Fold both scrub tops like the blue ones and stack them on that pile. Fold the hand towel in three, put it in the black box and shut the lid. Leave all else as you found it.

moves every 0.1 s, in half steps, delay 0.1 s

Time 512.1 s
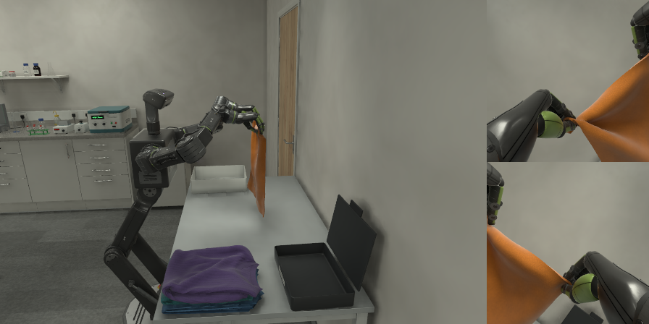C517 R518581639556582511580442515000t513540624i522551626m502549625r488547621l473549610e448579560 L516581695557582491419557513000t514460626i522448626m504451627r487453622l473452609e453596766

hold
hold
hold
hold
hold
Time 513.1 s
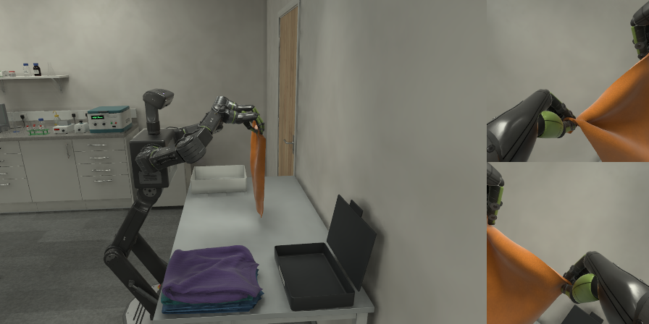C517 R518581639556582511580442515000t513540624i522551626m502549625r488547621l473549610e448579560 L516581695557582491419557513000t514460626i522448626m504451627r487453622l473452609e453596766

hold
hold
hold
hold
hold
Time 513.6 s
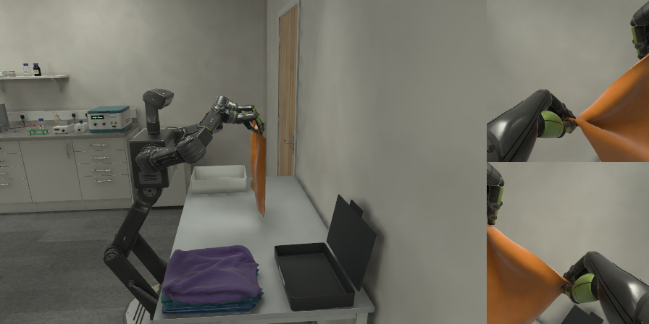C517 R518581639556582511580442515000t513540624i522551626m502549625r488547621l473549610e448579560 L516581695557582491419557513000t514460626i522448626m504451627r487453622l473452609e453596766

hold
hold
hold
hold
hold
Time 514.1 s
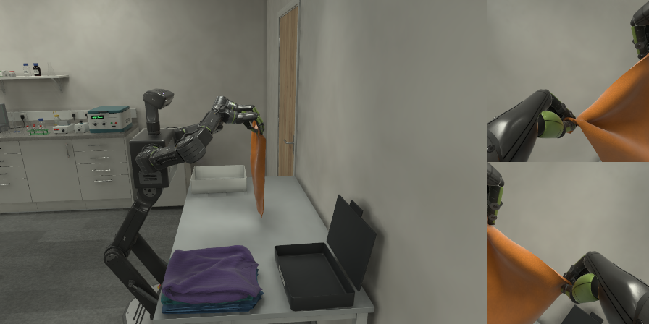C517 R518581639556582511580442515000t513540624i522551626m502549625r488547621l473549610e448579560 L516581695557582491419557513000t514460626i522448626m504451627r487453622l473452609e453596766

hold
hold
hold
R486498498500500503500 L486500500500500503500
R470498497500500506500 L472498501502500504500
